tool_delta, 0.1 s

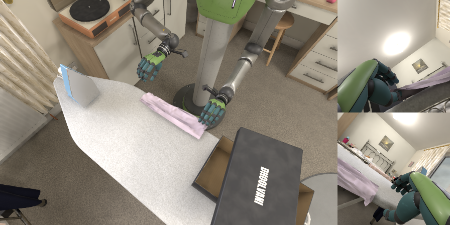R -114 672 534, -42 71 -56, -43 -70 -57, 52, tips 15 14 124, 21 81 125, 4 81 125, -13 81 122, -28 83 109. L 123 671 307, -57 24 -78, 14 97 20, 18, tips 16 -28 125, 21 -60 126, 4 -63 126, -12 -63 121, -27 -67 109. Camera 1588, -2 89 46, 100 2 0

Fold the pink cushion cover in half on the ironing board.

R500500500500500500499t500499500i500500500m500501500r500501500l500500500 L500500500500500500490t500494500i500507500m500505500r500505500l500505500
